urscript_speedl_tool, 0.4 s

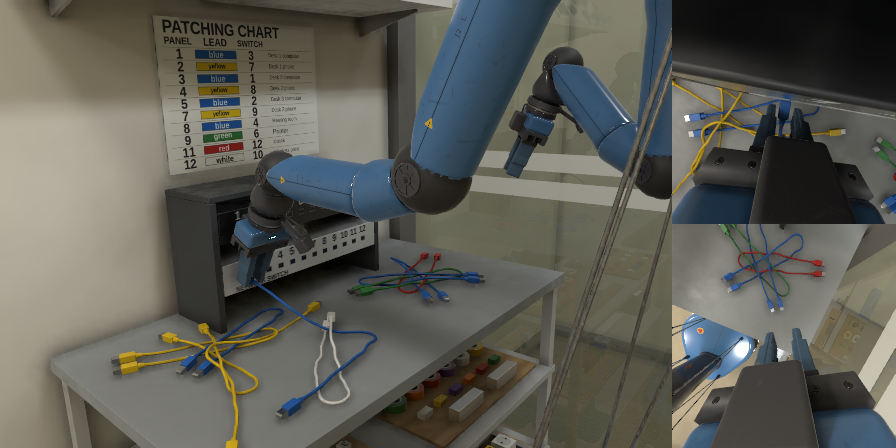R 374 176 1159, -33 92 21, 14 -17 97, 24. L -171 331 964, -32 90 30, 68 0 73, 24. Base. Camera 437, -1 24 97, 100 4 0

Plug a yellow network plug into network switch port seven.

speedl(in_tool([0.000, 0.000, 0.000, 0.00, 0.00, 0.00]), a=5) # right
rq_move(190) # right
speedl(in_tool([-0.096, 0.005, -0.106, -0.17, -0.09, 0.41]), a=5) # left
rq_move(191) # left
set_base([0.000, 0.000, 0.000])
